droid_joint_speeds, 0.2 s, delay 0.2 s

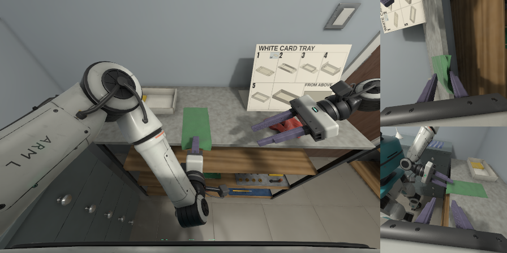R joints 104 77 -114 104 -37 63 -82, 413 -228 1009, 1 79 -61, 100 -2 -1, 50. L joints 94 -17 -139 115 -155 102 62, 445 -23 906, 94 -7 -34, -34 0 -94, 40. Torso joints 385. Base. Head 0 49. Camera 148 0 1352, 66 0 -75, 0 -100 0

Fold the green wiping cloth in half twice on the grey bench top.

[0.00, 0.00, 0.00, 0.00, 0.00, 0.00, 0.00, 0.61, 0.00, 0.00, 0.01, 0.01, 0.00, 0.01, 0.00, 0.69, 0.000, 0.000, 0.000, 0.00, 0.00, 0.00]
